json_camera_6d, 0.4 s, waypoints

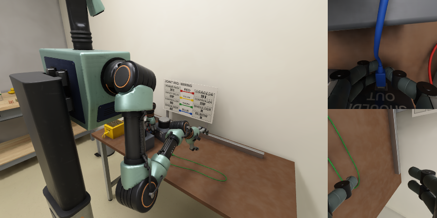R 203 174 866, 57 38 73, 47 -88 9, 80, tips 0 -48 146, 12 48 147, -12 48 146. L -101 190 1277, 2 91 41, -65 -30 70, 5, tips 0 11 144, 12 -8 145, -12 -14 146. Base. Camera 717, 2 -93 -38
{"right": {"position": [0.203, 0.174, 0.866], "rotation": [-0.671, -0.294, 0.681, 0.473, -0.877, 0.088], "gripper": 0.080, "thumb": [0.000, -0.048, 0.146], "index": [0.012, 0.048, 0.147], "middle": [-0.012, 0.048, 0.146]}, "left": {"position": [-0.101, 0.190, 1.277], "rotation": [-0.761, 0.279, -0.585, -0.648, -0.299, 0.700], "gripper": 0.005, "thumb": [0.000, 0.011, 0.144], "index": [0.012, -0.008, 0.145], "middle": [-0.012, -0.014, 0.146]}, "base": [0.000, 0.000, 0.000]}

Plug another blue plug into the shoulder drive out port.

{"right": {"position": [0.204, 0.174, 0.865], "rotation": [-0.672, -0.294, 0.680, 0.472, -0.877, 0.088], "gripper": 0.080, "thumb": [0.000, -0.048, 0.146], "index": [0.012, 0.048, 0.147], "middle": [-0.012, 0.048, 0.147]}, "left": {"position": [-0.093, 0.191, 1.271], "rotation": [-0.766, 0.276, -0.580, -0.642, -0.301, 0.705], "gripper": 0.000, "thumb": [0.000, -0.015, 0.129], "index": [0.012, 0.010, 0.136], "middle": [-0.012, 0.009, 0.135]}, "base": [0.002, 0.004, 0.013]}
